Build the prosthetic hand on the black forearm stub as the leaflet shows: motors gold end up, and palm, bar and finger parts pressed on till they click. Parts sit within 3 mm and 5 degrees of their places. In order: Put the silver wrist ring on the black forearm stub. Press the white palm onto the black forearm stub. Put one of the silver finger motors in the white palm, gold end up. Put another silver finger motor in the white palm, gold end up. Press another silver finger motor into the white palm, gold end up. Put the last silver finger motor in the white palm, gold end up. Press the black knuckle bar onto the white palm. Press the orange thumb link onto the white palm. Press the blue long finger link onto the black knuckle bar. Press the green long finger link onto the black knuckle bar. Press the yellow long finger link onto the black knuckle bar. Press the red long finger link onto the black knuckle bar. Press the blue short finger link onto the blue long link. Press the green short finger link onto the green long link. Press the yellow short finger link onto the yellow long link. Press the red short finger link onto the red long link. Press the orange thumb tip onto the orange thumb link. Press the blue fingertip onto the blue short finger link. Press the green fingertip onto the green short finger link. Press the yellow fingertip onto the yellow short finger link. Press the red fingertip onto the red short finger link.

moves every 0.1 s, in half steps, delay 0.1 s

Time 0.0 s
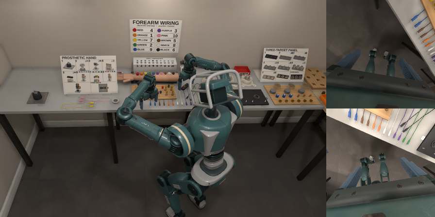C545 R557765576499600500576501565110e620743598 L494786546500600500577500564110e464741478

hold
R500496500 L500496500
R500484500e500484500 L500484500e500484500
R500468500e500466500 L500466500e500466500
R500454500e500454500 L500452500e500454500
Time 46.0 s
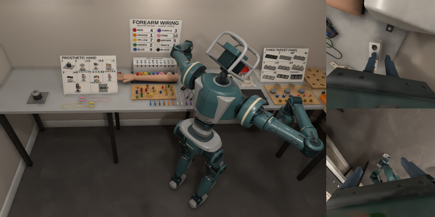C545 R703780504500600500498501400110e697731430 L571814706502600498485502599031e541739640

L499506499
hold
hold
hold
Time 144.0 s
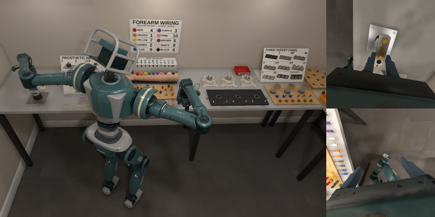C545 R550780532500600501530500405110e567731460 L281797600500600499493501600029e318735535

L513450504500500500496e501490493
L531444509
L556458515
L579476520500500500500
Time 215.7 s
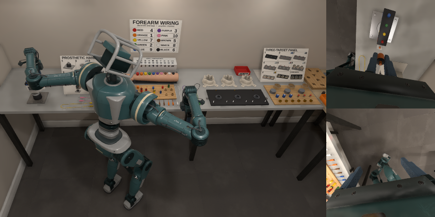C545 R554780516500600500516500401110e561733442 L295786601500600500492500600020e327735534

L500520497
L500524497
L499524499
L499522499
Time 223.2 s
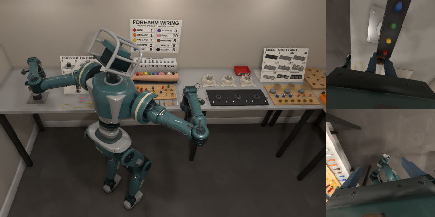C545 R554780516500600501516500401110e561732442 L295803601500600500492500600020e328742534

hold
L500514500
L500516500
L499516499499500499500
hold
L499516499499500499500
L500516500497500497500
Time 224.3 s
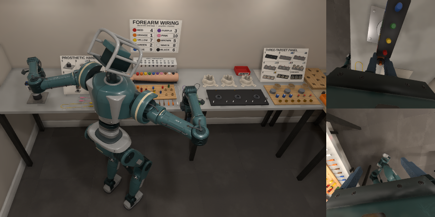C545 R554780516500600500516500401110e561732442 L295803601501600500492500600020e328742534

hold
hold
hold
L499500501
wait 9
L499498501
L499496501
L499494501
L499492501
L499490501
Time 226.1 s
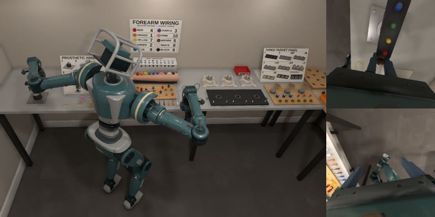C545 R554780516500600500516500401110e561732442 L295803601501600500492500600020e328742534

L500500500
hold
hold
hold
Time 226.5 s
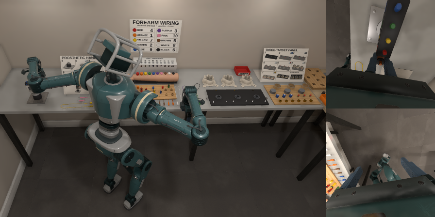C545 R554780516500600500516500401110e561732442 L295803601501600500492500600020e328742534

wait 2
L499500501
L499498501
L500496500
L500492500
L500490500
L499492501
L500494500
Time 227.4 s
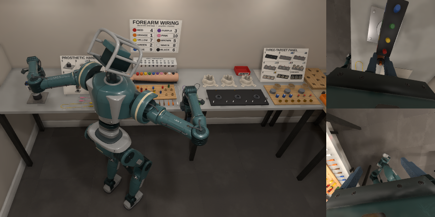C545 R554780516500600500516500401110e561732442 L295802601501600500492500600020e328741534

L500496500
hold
hold
L500500500
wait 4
L500502500
L500504500
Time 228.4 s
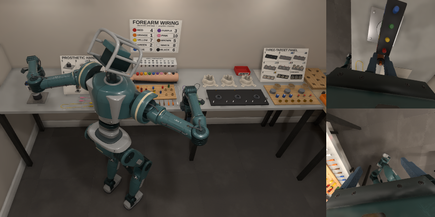C545 R554780516500600500516500401110e561732442 L295801601501600500492500600020e328740534

L500506500
L500506500
L500506500
L500506500
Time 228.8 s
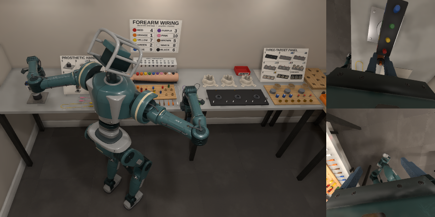C545 R554780516500600501516500401110e561732442 L295802601501600500492500600020e328741534

L500506500
L500506500
L500504500
L500504500
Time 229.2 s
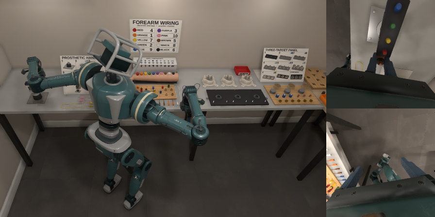C545 R554780516500600500516500401110e561732442 L295803601501600500492500600020e328741534

L500506500
L500508500
L499508501
L500510500
L499502501
hold
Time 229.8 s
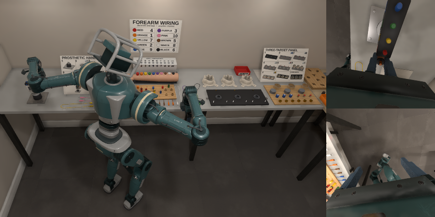C545 R554780516500600501516501401110e561732442 L295803601501600500492500600020e328741534

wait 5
L499500501
hold
L499498501
hold
hold
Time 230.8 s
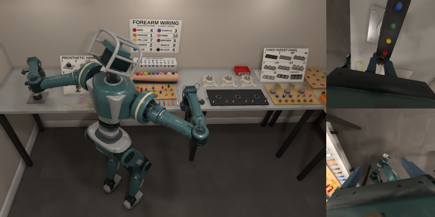C545 R554780516500600500516500401110e561732442 L295803601501600500492500600020e328741534

hold
hold
hold
L499496501
hold
L500500500
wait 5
L499500501500500500515
L499500501500500500513
hold
hold
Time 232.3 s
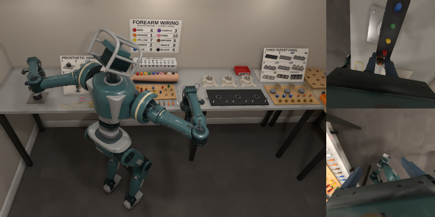C545 R554780516500600500516500401110e561732442 L295803601501600500492500600028e328741534

hold
L501494499
L501488499
L500480500
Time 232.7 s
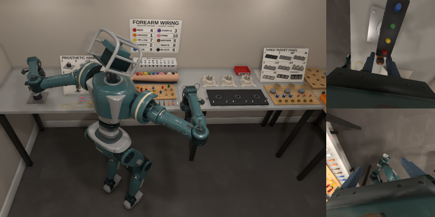C545 R554780516500600500516500401110e561732442 L295803601501600500492500600033e328741534

L499474501
L499468501
L499464499
L500462500
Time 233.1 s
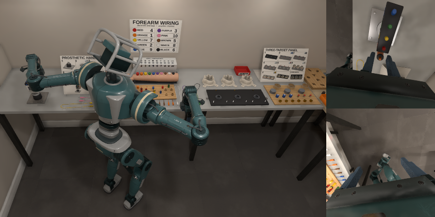C545 R554780516500600500516500401110e561732442 L294797601501600500492500600033e327738534

L500462500
L500464500e500492500
L501468501
L499478501
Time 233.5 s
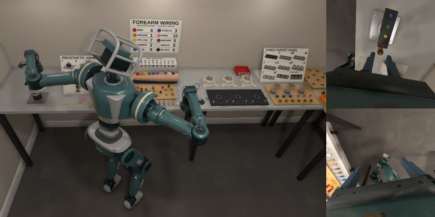C545 R554780516500600500516500401110e561732442 L294789601501600500492500600033e327735533

L500484500
L500490500
hold
hold
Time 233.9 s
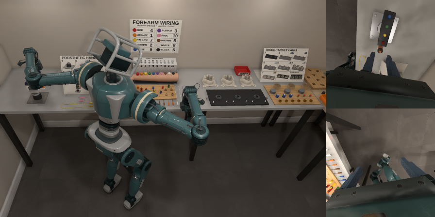C545 R554780516500600500516500401110e561731442 L294786601501600500492500600033e327733534

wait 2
L514500503
L531496509
L552492513
L566488516
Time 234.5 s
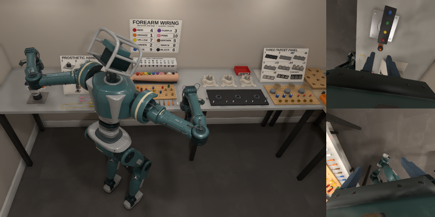C545 R554780516500600500516500401110e561731442 L297785602501600500492500600033e327733533

L578488522e500502497
L585488526
L588490526
L585490526e496500516
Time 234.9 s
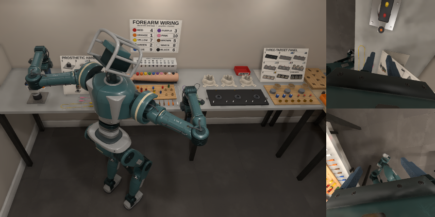C545 R554780516500600500516500401110e561733442 L314783606500600500492500600033e328733532

L586492527
L587492529
L586492527
L587494529e493502544
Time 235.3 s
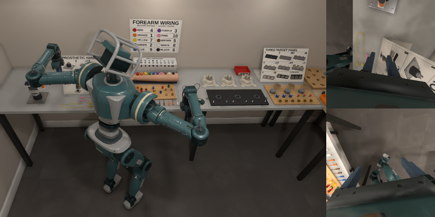C545 R554780516500600500516500401110e561733442 L332781612500600500492500600033e327732537

L586496530
L586496530
L589496530
L589498530e500502571
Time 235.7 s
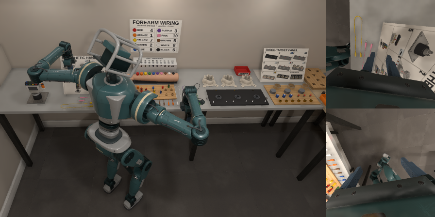C545 R554780516500600500516500401110e561732442 L351780618500600500492500600033e325731548

L589500527
L588500523
L590502520
L593502518
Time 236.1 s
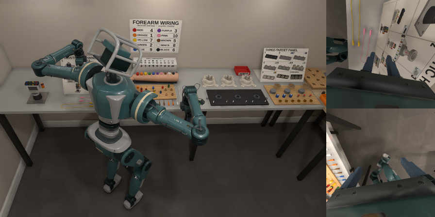C545 R554780516500600500516500401110e561732442 L370780624500600500492500600033e326731563

L595504513
L595506508
L592508502501502499500
L592510499
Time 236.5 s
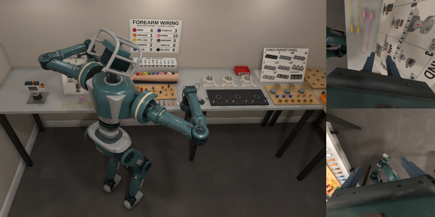C545 R554780516500600500516500401110e561732442 L390780626500600500492500600033e331730580

L592510494500504500500
L593510492
L592512494
L592514496
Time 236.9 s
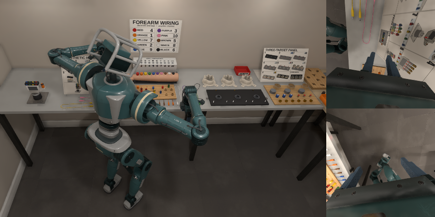C545 R554780516500600500516500401110e561732442 L410783625500600500494500600033e340731597

L589518496499502499500
Re501500501 L589524496e570506563
L589530496501502499500
L588530498
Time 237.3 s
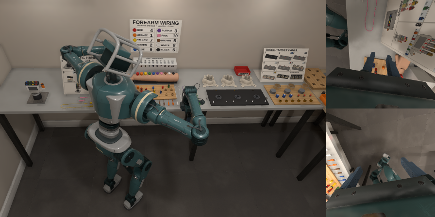C545 R554780516500600500516500401110e561732442 L429787624500600499495501600033e355734613

L585536498500502500500
L582542498
L579546501
L576548503
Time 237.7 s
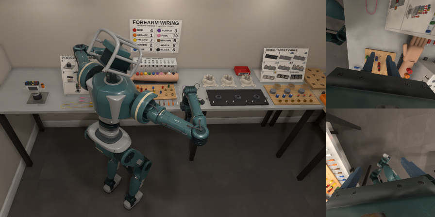C545 R554780516500600500516500401110e561732442 L448794623500600500496500600033e373737623

L569546505
L559544503e558516513
L545536503
L533526502
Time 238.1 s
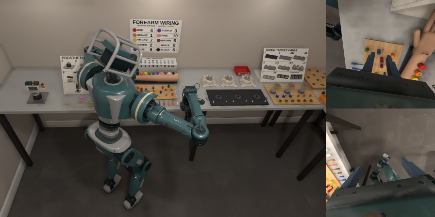C545 R554780516500600500516500401110e561732442 L462805624500600499496501600033e388742627

L517514500
hold
hold
hold
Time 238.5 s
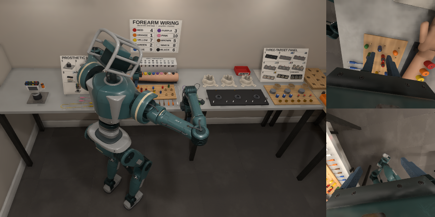C545 R554780516500600500516500401110e561732442 L467808624500600500496500600033e393743628

hold
L501506501500500500497
L503514500
L504522499
L506526497
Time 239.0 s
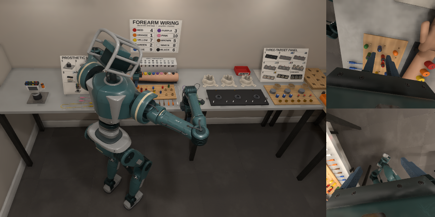C545 R554780516500600500516500401110e561732442 L467809624500600500496500600030e393744627

L503530497
L501530496
L501524499
L500516500
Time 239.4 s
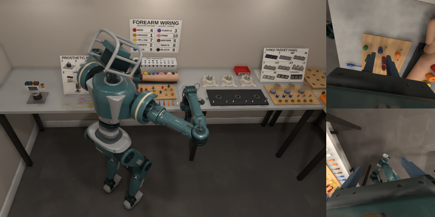C545 R554780516500600500516500401110e561732442 L468815624500600500496500600030e394747627

L499508501
hold
hold
hold
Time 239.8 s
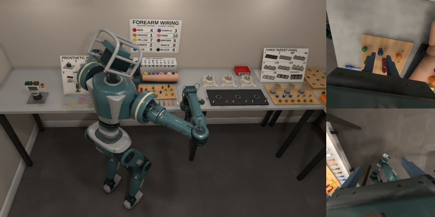C545 R554780516500600500516500401110e561732442 L468818624500600500496500600030e394748627

hold
L501500501
L501502501
L500506500
L500508500
L500508500
L499510499
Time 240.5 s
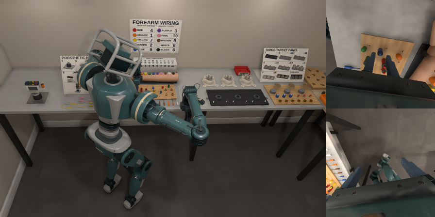C545 R554780516500600500516500401110e561732442 L468819624500600500496500600030e394748627

L499512499
L500512500
L500512500
L500512500
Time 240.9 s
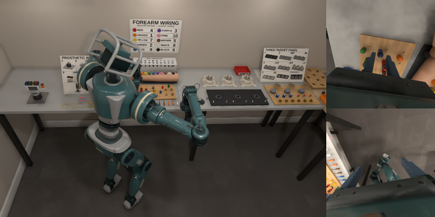C545 R554780516500600500516500401110e561732442 L468821624500600500496500600030e395749627

L500510500
L500510500
L499512501
L499512501
